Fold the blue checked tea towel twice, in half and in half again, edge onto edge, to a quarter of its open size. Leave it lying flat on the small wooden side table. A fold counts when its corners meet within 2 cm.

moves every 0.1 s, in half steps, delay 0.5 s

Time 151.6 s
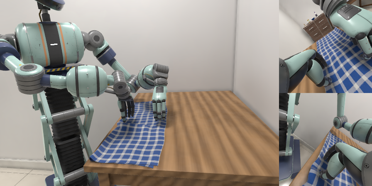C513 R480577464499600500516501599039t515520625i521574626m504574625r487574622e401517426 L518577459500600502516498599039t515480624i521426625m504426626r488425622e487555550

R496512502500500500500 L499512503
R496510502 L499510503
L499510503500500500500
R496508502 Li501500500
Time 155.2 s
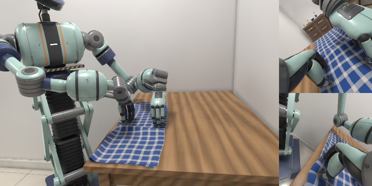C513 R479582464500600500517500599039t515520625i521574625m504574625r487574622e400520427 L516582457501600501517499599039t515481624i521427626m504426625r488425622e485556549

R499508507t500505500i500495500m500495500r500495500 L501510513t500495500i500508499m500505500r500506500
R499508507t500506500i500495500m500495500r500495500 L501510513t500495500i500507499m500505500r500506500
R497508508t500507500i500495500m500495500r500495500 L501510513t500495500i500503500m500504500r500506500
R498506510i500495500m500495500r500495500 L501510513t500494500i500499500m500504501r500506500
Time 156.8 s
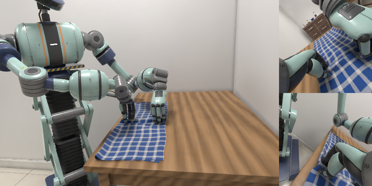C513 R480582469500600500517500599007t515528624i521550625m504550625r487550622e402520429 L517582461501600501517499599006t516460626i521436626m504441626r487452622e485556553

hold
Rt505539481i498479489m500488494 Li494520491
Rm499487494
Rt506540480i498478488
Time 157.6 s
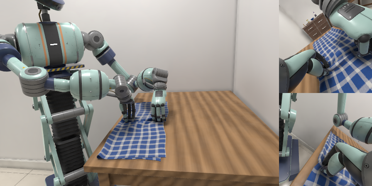C513 R480582469500600500517500599000t514532624i520547625m505548625r487547622e402520429 L517582462501600501517498599000t516454624i525441625m505443625r487448622e484556553

hold
R496504500 L503504503
R495488498498500501500t506542479 L503488501498500501500
R497468497 L502468499496500502500
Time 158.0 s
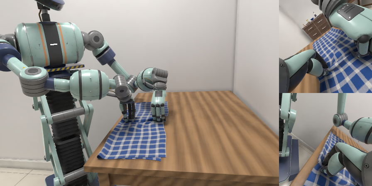C513 R481582470500600500517500599000t515532624i521546624m504548626r487547622e402520429 L517582462501600501517498598000t515454624i521440625m504444625r487448622e484556553

R495450494496500500500 L502448495495498503500
R493438490 L498436492
R493426485494502501500 L498424486496500500500
R493420479492502502500e502452481 L497418479496500500500
R492414473491500500500e503442479 L496410473494500501500
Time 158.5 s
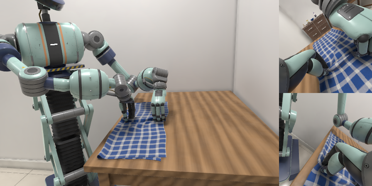C513 R480580469500600499517501599000t514532625i521547624m503548626r487547622e402520429 L517581462500600501518499598000t515454624i521440625m504444625r487448622e485556553

R490408465491500500500e498436477 L495404465492498502500
R489408461489502501500e497432479 L492406459492498502500
R486412456489502501500e496434482 L491408456494500501500
R486414449489500501500e493442485 L490408450492500502500
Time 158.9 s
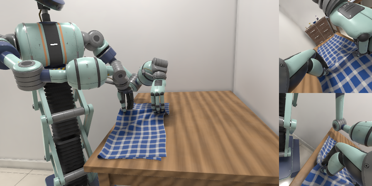C513 R480569467500600496517504598000t514532625i521547624m503548626r487547622e401513424 L517569459499600498517502598000t515453624i521440625m504444625r487448622e489553550

R486418445489500501500e492442488 L489412443492498502500
R486424440487502501500e491432491 L489418439491498500500e513476441
R484428437487502501500e491440495 L489424437491500500500e507460411
R485430434487502500500e489454496 L489424433492500502500
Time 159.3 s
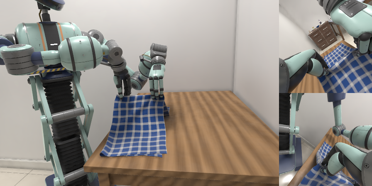C513 R479547457501599488518512598000t514532625i521547624m503548626r487547622e400499418 L515548450498600493517507598000t515453624i521440625m504444625r487448622e495548540

R483434429487500500500 L485428425490500502500
R483438424487502500500 L485434423490498502500
R483442424487502501500 L485436423492498502500
R481446421487502501500 L484440422489498501500
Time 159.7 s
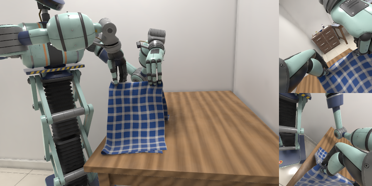C513 R476530444500598479519520596000t514532625i521546624m503548626r487547622e396483414 L513531437498599487516513598000t515453624i521440625m504444625r487448622e499541526

R479450421487500500500 L484446422489500501500
R479452417485500500500 L484448417489500501500
R480456419485502500500e509476514 L482452418489500501500
R481462425487502500500e511480515 L485460423491498500500
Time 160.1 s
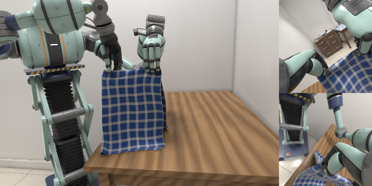C513 R474516427501595470520529594000t514532625i521546624m503548626r487547622e392473411 L510517420496598482516519597000t515453624i521440625m504444625r487448622e500532509

R482468431488502499500e516488515 L485464430492498502500
R482478442489500501500 L487470442492500502500e484450461
R485480452491500500500 L489476452492500502500e495452474
R489486466494500501500 L492482464494498501500e501456484
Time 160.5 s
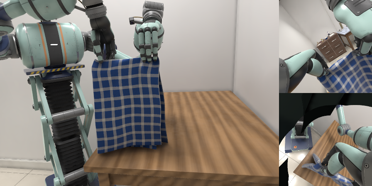C513 R471505409501592461520538590000t514532625i521546624m503548626r487547622e389467411 L507506401495597475516525595000t515453624i521440625m504444625r487448622e497522494

R490490478494502501500 L495486476496498500500e501462488
R491496491 Le500474491
L498496501
R495500504500500500500
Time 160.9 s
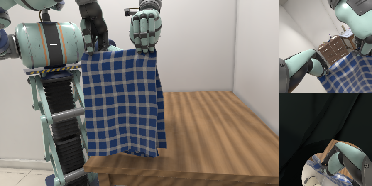C513 R468498393501589454520545587000t514532625i521546624m503548626r487547622e388461412 L504499386494595471516530594000t515453624i521440625m504444625r487448622e493512484

hold
hold
hold
hold
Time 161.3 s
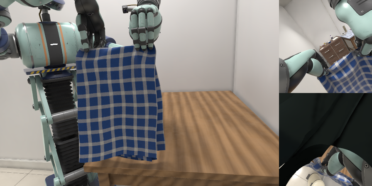C513 R467497388501588452521547586000t514532625i521546624m503548626r487547622e389460412 L504497381494595469515532594000t515453624i521440625m504444625r487448622e495506484

hold
hold
L500498504
hold
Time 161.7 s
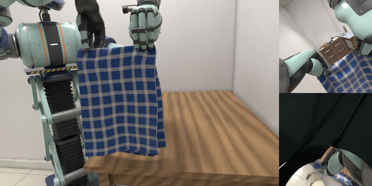C513 R467496388501588452521547586000t514532625i521546624m503548626r487547622e389460413 L504497381494595469515532594000t515453624i521440625m504444625r487448622e495506484

hold
hold
hold
hold
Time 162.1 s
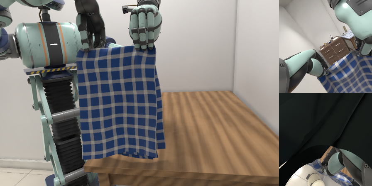C513 R467496388501588452521547586000t514532625i521546624m503548626r487547622e389460413 L504497381494595469515532594000t515453624i521440625m504444625r487448622e495506484

hold
hold
hold
hold
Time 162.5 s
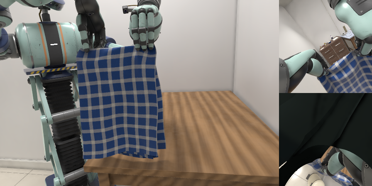C513 R467496388501588452521547586000t514532625i521546624m503548626r487547622e389460413 L504497381494595469515532594000t515453624i521440625m504444625r487448622e495506484

hold
hold
hold
hold
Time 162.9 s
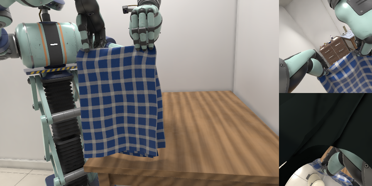C513 R467497388501588452521547586000t514532625i521546624m503548626r487547622e389460413 L504497381494595469515532594000t515453624i521440625m504444625r487448622e495506484

hold
hold
hold
hold
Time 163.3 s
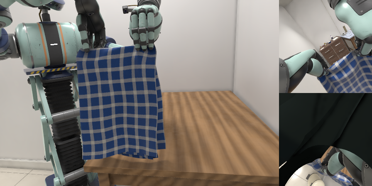C513 R467497388501588452521547586000t514532625i521546624m503548626r487547622e389460413 L504497381494595469515532594000t515453624i521440625m504444625r487448622e495506484

hold
R493500503 L496496502
R490500493496500500500 L496494491498500501500
R487500482494500501500 L493494481496500502500
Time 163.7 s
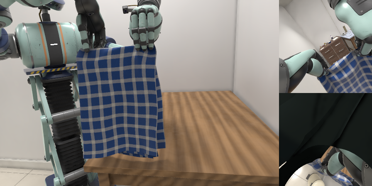C513 R467497388501588452521547586000t514532625i521546624m503548626r487547622e389460413 L504497381494595469515532594000t515453624i521440625m504444625r487448622e495506484

R485500472490502502500 L490496469495500503500
R484502465486502504500 L490500463492500502500
R485506463484500503500 L489502461489500501500
R486510465482500504500 L490504463487500501500
R484514465482502504500 L490510465487500501500
R486520469482502504500 L489518467487500501500
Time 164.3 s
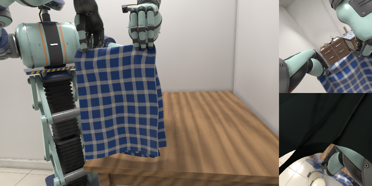C513 R466497384500586449520550584000t514532625i521546624m503548626r487547622e389460413 L503497378493594467514534593000t515453624i521440625m504444625r487448622e494505482

R485532472486500504500 L490532474490500502500
R488542479492500502500 L491540480492500502500
R490550493 L495546494
R494550505502500499500 L498546505
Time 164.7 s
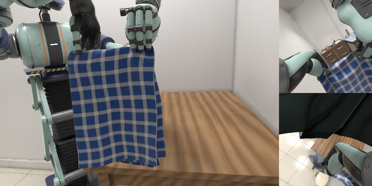C513 R465498375498580439519560578000t514532625i521546624m503548626r487547622e390460413 L501498368492591460514540590000t515453624i521440625m504444625r487448622e490503478

R497542517506500499500 L501538517500500500500
R498532525509500500500 L503528525502500499500
R499524536513500499500e525522511 L504522538506500499500
R501518546518498496500e522520510 L506516546511500499500
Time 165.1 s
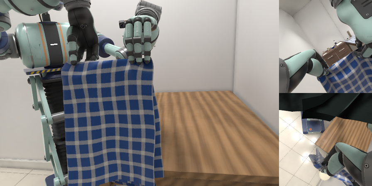C513 R464504369496575434519566573000t514532625i521546624m503548626r487547622e389463411 L500504362491589455514546588000t515453624i520440625m504444625r487448622e486506476

R504512556522498494500e524522509 L508512556514500498500
R507514567524500495500e527526510 L511514567516500497500
R510520575523500498500 L515518577514500498500
R513528580523498498500 L516526583513502499500
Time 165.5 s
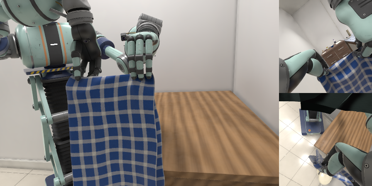C513 R464514372496578437518562576000t514532625i521546624m503548626r487547622e388468409 L501514365492589456514545588000t515453624i520440625m504444625r487448622e486513479

R513536582519500498500 L515534586513502499500
R512540578514500498500 L513538582510500498500
R510542579513500499500 L513540580508500498500
R511544581513500499500e523534511 L513542582509500500500
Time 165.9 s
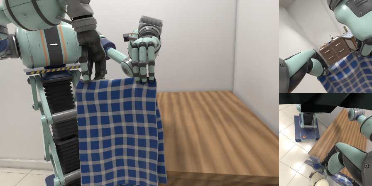C513 R466517382499586449519550584000t514532625i521546624m503548626r487547622e387470408 L502517375493593464514537592000t515453624i520440625m504444625r487448622e491519485

R513544580510498498500 L514542579509502500500
R514544579510498498500 L515544581508502498500
R512546578511500499500 L515546581506500499500
R511546576511500499500 L513546580506500499500
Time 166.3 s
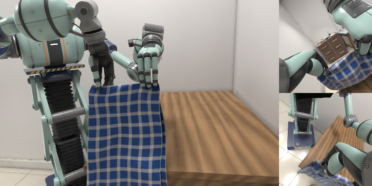C513 R469525399500592461519538591000t514532625i521546624m503548626r487547622e388476408 L506525392495596471515529594000t515453624i520440625m504444625r487448622e496527497

R511548576511500499500 L514548577506500499500
R513550576508500498500 L514550577506500499500
R512550574508498498500e527540525 L513552576506500499500
R511552572508498498500e528540527 L513552576504502500500
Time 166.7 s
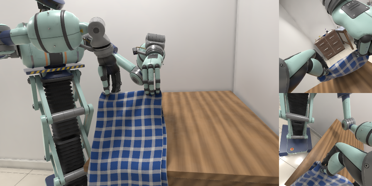C513 R473536418501595470518529594000t514532625i521546624m503548626r487547622e389482408 L509536411496597477516523596000t515453624i520440625m504444625r487448622e499535512

R511554572506500499500e529538529 L512554574504502500500
R510554570506500499500 L511554572504500500500
R510554570506500499500 L512556569504500500500
R510556570506500499500 L512556569
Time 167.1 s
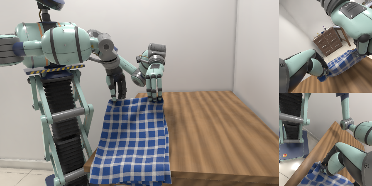C513 R476547434501597477518523596000t514532625i521546624m503548626r487547622e393490411 L512547427497598481516520597000t515453624i520440625m504444625r487448622e500541528

R510558570 L512558569504500500500
R509554568503500501500e526556547 L512554569
R509548567504500500500e524556548 L511548567
R509538562504498500500 L510538564502500499500
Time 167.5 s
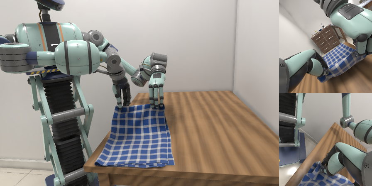C513 R478558447501598481518518597000t514532625i521546624m503548626r487547622e398497416 L514558441497599483516517597000t515453624i520440625m504444625r487448622e498545545

R508526556 L509528558
R507514549502500499500 L507516549
R505508540 L505508540
R503504530 L503504531
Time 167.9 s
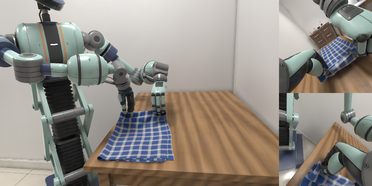C513 R481572464500599485517514597000t514532625i521547624m503548626r487547622e403507423 L517571457497599486516515598000t515453624i520440625m504444625r487448622e495546560

R499500516 L501502517
hold
hold
hold
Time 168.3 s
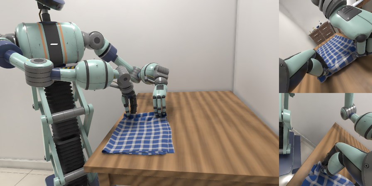C513 R483577475500599487517512598000t514532625i521547624m503548626r487547622e407512431 L519577469498599486516514598000t515453624i520440625m504444625r487448622e491545571

hold
R497498503t506540481i497480489m502488493r500501500 Lt505465480i499520491m500511494r500499500
Rt503526490i499493496m501499497r499509501 Lt503482491i500510496m500503497r500492501
Rt501502498i500514501m500513500r499520501 Lt501510500i501495500m500490500r500485500
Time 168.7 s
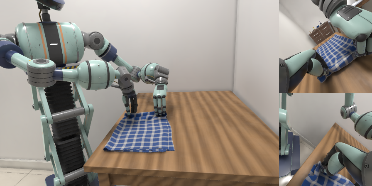C513 R483578478501599487517512598000t514532625i521547624m503548626r487547622e408513433 L520577472497599487516514598000t515453624i520440625m504444625r487448622e490544574

Rt500486500i500524501m499521500r499523500 Lt501527501i502487500m501483500r500483500
Rt500482500i499524500m500518499r501515499 Lt500530501i500486501m500483501r500489499
Rt500485501i499517500m500515499r501509499 Lt500521500m500490500r500491500
Rt500495500i500506499m500507499 Lt500507499i500497500m500497500r500495500
Ri500501500m500503500r500503500
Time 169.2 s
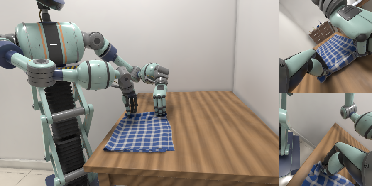C513 R484578478501599487517512598001t514533625i521548625m505550626r487550622e408513433 L520577472497599487516513598000t514453624i519439625m503443625r487446622e490544574

Lt500499500m500501500
hold
hold
hold
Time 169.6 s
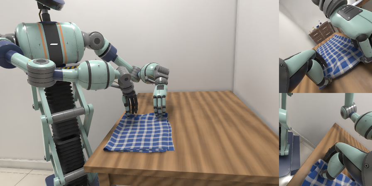C513 R483578478501599488517512598037t515520624i521573625m504571625r487572622e408513433 L520577472497599487516513598040t515480625i521426626m504425625r487429622e490544574

R496492502499506498500 L498494505
R497486503501514497500 L498490505
R498482501503520497500 L499486507e506506480
R498478496502526495500 L499484507
R498472492502530495500e478510477 L499480507
R500470487502532495500e477510478 L500476509
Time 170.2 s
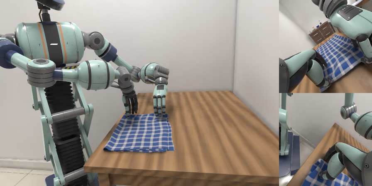C513 R483578478501599488517512598040t515519624i521574625m504574625r487574622e408513433 L520577472497599487516513598040t515481624i521426625m504426625r487426622e490544574

R499470478502534495500 L501476511
R502470471501536493500 L501474511
R503472463504534494500 L501474511
R504474456504534494500 L501474511
